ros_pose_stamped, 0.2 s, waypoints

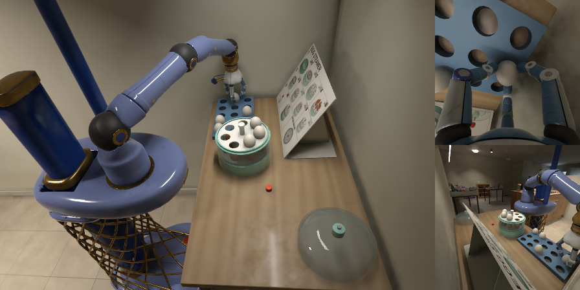R 334 590 46, 0 5 -100, 8 100 5, 38, tips 0 -27 146, 23 13 147, -23 13 147. Base. Camera 518 -543 780, -20 72 -67, 98 15 -13
pose: {position: {x: 0.3344, y: 0.5903, z: 0.0462}, orientation: {x: -0.038, y: -0.999, z: -0.025, w: 0.001}}
gripper: {position: 0.0375}
thumb: {thumb_x: 0.0000, thumb_y: -0.0269, thumb_z: 0.1464}
index: {index_x: 0.0230, index_y: 0.0134, index_z: 0.1466}
middle: {middle_x: -0.0231, middle_y: 0.0134, middle_z: 0.1466}
base: {forward: 0.0000, left: 0.0000, turn_left: 0.000}

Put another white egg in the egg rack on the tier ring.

pose: {position: {x: 0.3335, y: 0.5908, z: 0.0538}, orientation: {x: -0.040, y: -0.999, z: -0.025, w: 0.001}}
gripper: {position: 0.0225}
thumb: {thumb_x: 0.0000, thumb_y: -0.0199, thumb_z: 0.1442}
index: {index_x: 0.0150, index_y: 0.0088, index_z: 0.1435}
middle: {middle_x: -0.0151, middle_y: 0.0088, middle_z: 0.1434}
base: {forward: 0.0001, left: -0.0002, turn_left: 0.000}
